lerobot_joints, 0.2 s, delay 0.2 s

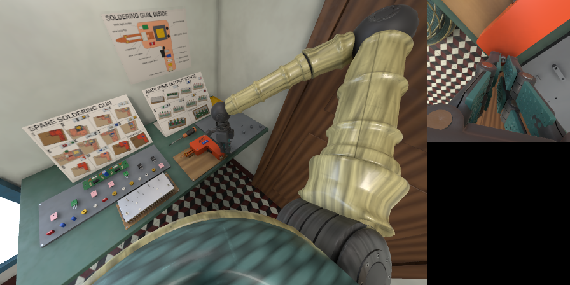R joints 136 51 27 129 -80 -63 -168, 538 -314 873, -10 -11 -99, 73 -68 0, 8. Torso joints 606. Base. Head -27 47. Camera 122 -37 1454, 61 -30 -73, -45 -89 0
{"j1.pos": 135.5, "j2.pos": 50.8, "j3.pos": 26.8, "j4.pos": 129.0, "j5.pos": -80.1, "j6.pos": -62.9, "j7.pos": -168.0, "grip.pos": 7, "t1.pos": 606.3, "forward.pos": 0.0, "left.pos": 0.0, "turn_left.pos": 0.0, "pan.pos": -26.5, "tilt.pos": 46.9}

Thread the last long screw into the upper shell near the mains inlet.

{"j1.pos": 136.8, "j2.pos": 50.5, "j3.pos": 24.8, "j4.pos": 128.3, "j5.pos": -73.3, "j6.pos": -59.1, "j7.pos": -131.0, "grip.pos": 0, "t1.pos": 605.7, "forward.pos": 0.0, "left.pos": 0.0, "turn_left.pos": 0.0, "pan.pos": -26.4, "tilt.pos": 46.9}
